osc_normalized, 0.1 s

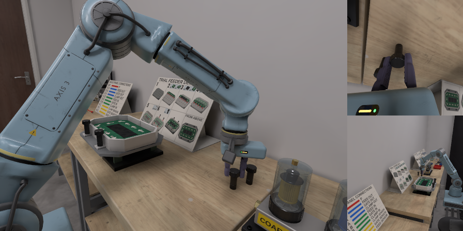R 523 -159 49, -1 0 -100, -63 78 1, 26. Base. Camera 124 -380 315, 64 73 -26, 75 -66 2

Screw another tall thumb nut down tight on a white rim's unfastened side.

[-0.001, 0.009, 0.062, 0.000, 0.000, 0.014, 1.00, 0.000, 0.000, 0.000]
